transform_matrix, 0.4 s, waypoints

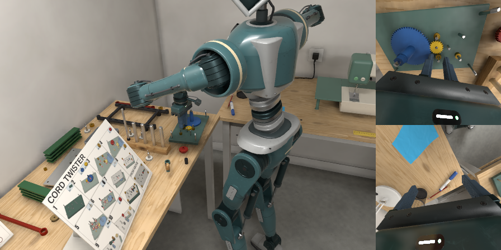R 273 -332 149, 0 0 -100, 0 100 0, 110. L 393 62 46, 0 0 -100, -17 98 0, 25. Base. Camera -526 931 869, 60 -58 -55, -73 -68 -7
right matrix: -1.000 0.001 0.001 0.273 0.001 1.000 0.001 -0.332 -0.001 0.001 -1.000 0.149; gripper: 0.110
left matrix: -0.985 -0.175 0.004 0.393 -0.175 0.985 0.001 0.062 -0.004 0.000 -1.000 0.046; gripper: 0.025
base: 0.000 0.000 0.000

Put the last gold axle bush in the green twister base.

right matrix: -1.000 0.001 0.001 0.273 0.001 1.000 0.001 -0.332 -0.001 0.001 -1.000 0.150
left matrix: -0.981 -0.192 -0.001 0.412 -0.192 0.981 -0.001 0.103 0.001 -0.001 -1.000 0.195
